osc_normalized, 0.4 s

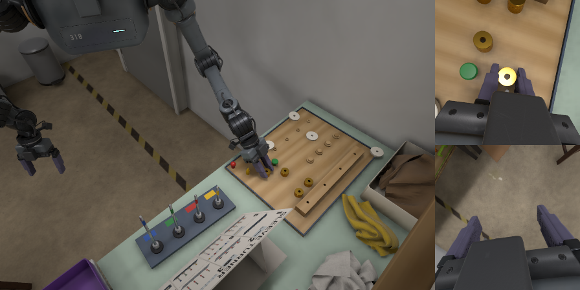R 303 -301 832, 25 -5 -97, -18 -98 0, 94. L 479 468 778, 51 36 -78, 57 -82 0, 29. Base. Camera 996 168 1632, -62 14 -77, 25 97 -2

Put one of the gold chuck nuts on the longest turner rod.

[0.000, 0.000, 0.000, 0.000, 0.000, 0.000, -1.00, 0.004, -0.016, 0.114, 0.000, 0.000, 0.000, 0.99, 0.000, 0.000, 0.000]
